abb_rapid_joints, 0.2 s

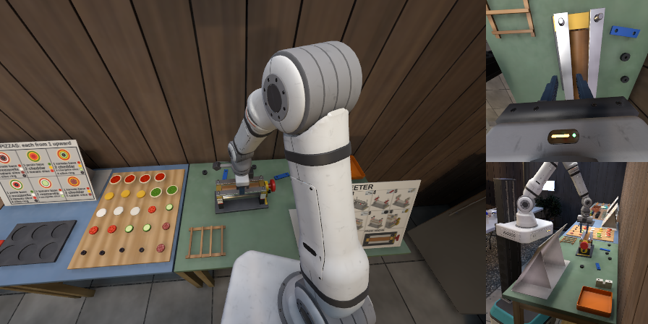R joints -37 28 124 0 29 108, 406 256 159, 0 0 -100, 95 31 0, 36. Torso joints 602. Base. Camera 0 166 810, 64 13 -76, 20 -98 0
MoveAbsJ [-36.5,27.8,123.6,0.1,28.7,108.2], vmax, fine, tool0;
g_MoveTo 35.7;
Set_torso [602.3];
Set_base [0.0,0.0,0.0];

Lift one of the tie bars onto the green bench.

MoveAbsJ [-36.5,30.0,123.7,0.2,26.3,108.1], vmax, fine, tool0;
Set_base [0.1,0.0,0.0];
